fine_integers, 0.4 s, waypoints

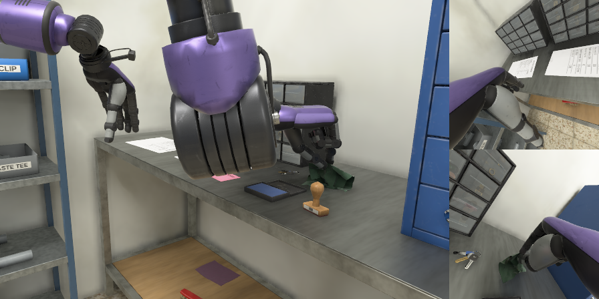R 666 -688 957, 20 -46 -86, 32 -80 50, 0, tips 27 72 216, 29 97 218, 12 79 110, -17 75 98, -39 74 89. L 764 -24 1009, 0 0 -100, -100 0 0, 168, tips 26 19 216, 37 -182 218, 7 -183 219, -22 -184 213, -49 -181 180. Camera -349 -502 1207, 97 11 -22, 11 -99 1
66595,-68775,95670,25742,5019,1479,0,2662,7157,21567,2851,9652,21768,1166,7918,10986,-1734,7482,9779,-3852,7367,8907,76443,-2370,100881,22213,-22198,7,16800,2643,1858,21618,3682,-18247,21827,700,-18306,21923,-2186,-18394,21277,-4904,-18085,17996

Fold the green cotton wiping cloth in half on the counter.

66918,-67936,95758,26044,4786,1287,18,2801,8662,21043,3101,8086,21195,1156,7931,10997,-1748,7450,9767,-3753,7295,8938,76454,-2389,100880,22218,-22206,9,16800,2643,1858,21618,3682,-18247,21827,700,-18306,21923,-2186,-18394,21277,-4904,-18085,17996
